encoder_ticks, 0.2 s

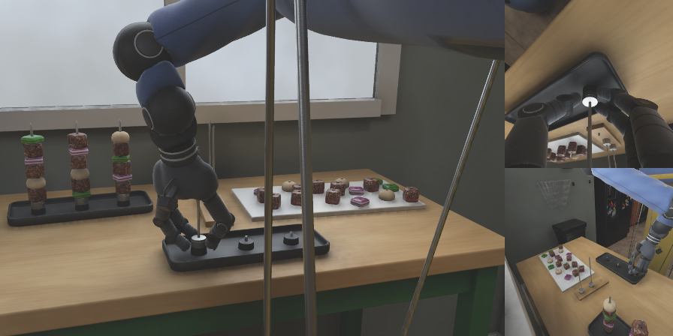R joints 71 2 -114 91 -84 -36 142, 623 74 39, 28 -26 -93, 69 72 1, 24, tips 0 -25 176, 15 23 178, -15 22 177. Torso joints 943. Camera -246 346 414, 89 -38 -26, -39 -92 2
2851,2066,750,3085,1092,1643,3660,24,0,-25,176,15,23,178,-15,22,177,943

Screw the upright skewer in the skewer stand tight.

2853,2064,745,3085,1099,1644,3652,34,0,-29,176,15,28,177,-15,28,177,944
